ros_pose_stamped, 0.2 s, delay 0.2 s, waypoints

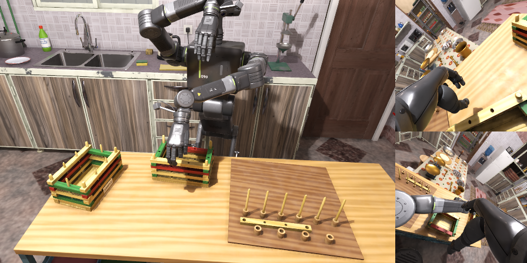R 366 47 503, 0 0 -100, 100 0 0, 96, tips 15 -12 123, 21 106 124, 4 106 125, -13 107 122, -28 104 102. L 641 -14 177, 1 2 -100, -100 -7 -1, 34, tips 14 -22 124, 24 -71 125, 6 -71 126, -10 -40 66, -22 -39 60. Base. Camera 1389 265 806, -82 -21 -54, -26 97 2
right_pose: {position: {x: 0.3658, y: 0.0470, z: 0.5029}, orientation: {x: -0.707, y: -0.707, z: -0.001, w: 0.001}}
right_gripper: {position: 0.0960}
right_thumb: {thumb_x: 0.0150, thumb_y: -0.0120, thumb_z: 0.1231}
right_index: {index_x: 0.0211, index_y: 0.1057, index_z: 0.1242}
right_middle: {middle_x: 0.0040, middle_y: 0.1062, middle_z: 0.1253}
right_ring: {ring_x: -0.0125, ring_y: 0.1067, ring_z: 0.1216}
right_little: {little_x: -0.0281, little_y: 0.1044, little_z: 0.1022}
left_pose: {position: {x: 0.6407, y: -0.0137, z: 0.1773}, orientation: {x: -0.732, y: 0.681, z: 0.003, w: 0.009}}
left_gripper: {position: 0.0339}
left_thumb: {thumb_x: 0.0144, thumb_y: -0.0222, thumb_z: 0.1243}
left_index: {index_x: 0.0237, index_y: -0.0712, index_z: 0.1253}
left_middle: {middle_x: 0.0059, middle_y: -0.0712, middle_z: 0.1257}
left_ring: {ring_x: -0.0099, ring_y: -0.0404, ring_z: 0.0658}
left_little: {little_x: -0.0218, little_y: -0.0388, little_z: 0.0596}
base: {forward: 0.0000, left: 0.0000, turn_left: 0.000}

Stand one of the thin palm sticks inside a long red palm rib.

right_pose: {position: {x: 0.3702, y: 0.0482, z: 0.5018}, orientation: {x: -0.707, y: -0.707, z: 0.001, w: 0.000}}
right_thumb: {thumb_x: 0.0149, thumb_y: -0.0119, thumb_z: 0.1231}
left_pose: {position: {x: 0.6458, y: -0.0128, z: 0.1740}, orientation: {x: -0.732, y: 0.681, z: 0.005, w: 0.006}}
left_gripper: {position: 0.0338}
left_thumb: {thumb_x: 0.0145, thumb_y: -0.0218, thumb_z: 0.1244}
left_index: {index_x: 0.0237, index_y: -0.0708, index_z: 0.1253}
left_ring: {ring_x: -0.0100, ring_y: -0.0405, ring_z: 0.0653}
left_little: {little_x: -0.0215, little_y: -0.0387, little_z: 0.0595}
base: {forward: 0.0579, left: 0.0078, turn_left: 0.000}
